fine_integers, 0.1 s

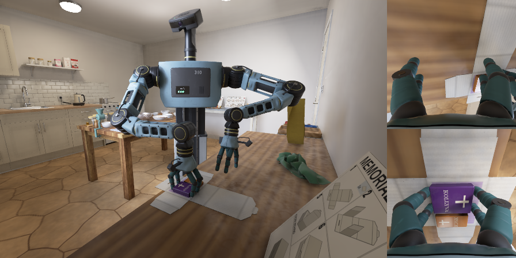R 409 -28 17, 0 0 -100, -56 -83 0, 70, tips 19 -42 131, 19 44 131, -19 44 131, -19 -42 131. L 318 153 60, 17 -12 -98, 81 -54 21, 112, tips 19 66 131, 19 -66 131, -19 -66 131, -19 66 131. Base. Camera 1010 -15 377, -98 3 -21, 3 100 0
40857,-2771,1713,30021,-9173,-69,7002,1862,-4232,13087,1857,4390,13144,-1857,4419,13145,-1857,-4217,13125,31792,15294,6014,26019,13933,1427,11170,1857,6608,13105,1857,-6610,13103,-1857,-6610,13104,-1857,6609,13104,0,0,0

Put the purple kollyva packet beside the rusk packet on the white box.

40845,-2730,1699,30037,-9180,-59,7266,1862,-4455,13091,1857,4606,13145,-1857,4635,13145,-1857,-4437,13128,31813,15298,6006,26028,13936,1438,11170,1857,6611,13104,1857,-6610,13103,-1857,-6608,13104,-1857,6615,13101,-2,-2,0
